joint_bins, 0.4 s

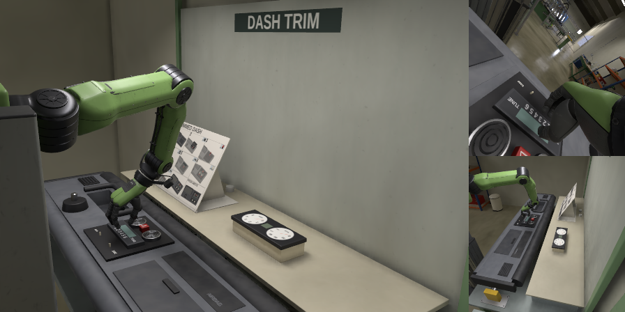R joints -59 112 92 41 25, 375 -392 944, 24 4 -97, -6 100 2, 26, tips 15 27 124, 24 68 125, 6 67 125, -10 40 66. Torso joints 791. Base. Camera -852 -35 1505, 82 -50 -27, -52 -85 1

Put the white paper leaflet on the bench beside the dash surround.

128 128 129 127 128 68 128 128 128 128 127 128 128 128 128 128 128 128 137 128 128 128
